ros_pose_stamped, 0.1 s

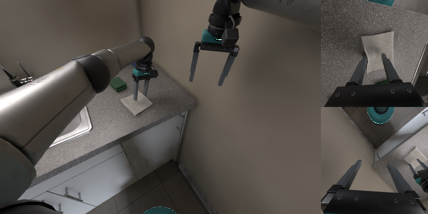R 461 -40 1121, 0 0 -100, 0 100 0, 80. L 513 227 943, -22 13 -97, -79 56 26, 43. Camera 88 19 1361, 67 16 -73, 24 -97 0
right_pose: {position: {x: 0.4608, y: -0.0402, z: 1.1212}, orientation: {x: 0.000, y: 1.000, z: 0.000, w: 0.000}}
right_gripper: {position: 0.0800}
left_pose: {position: {x: 0.5133, y: 0.2266, z: 0.9430}, orientation: {x: 0.455, y: -0.880, z: -0.112, w: 0.069}}
left_gripper: {position: 0.0428}

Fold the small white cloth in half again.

right_pose: {position: {x: 0.4608, y: -0.0404, z: 1.1212}, orientation: {x: 0.000, y: 1.000, z: 0.000, w: 0.000}}
left_pose: {position: {x: 0.5320, y: 0.2147, z: 0.9582}, orientation: {x: 0.458, y: -0.885, z: -0.072, w: 0.048}}
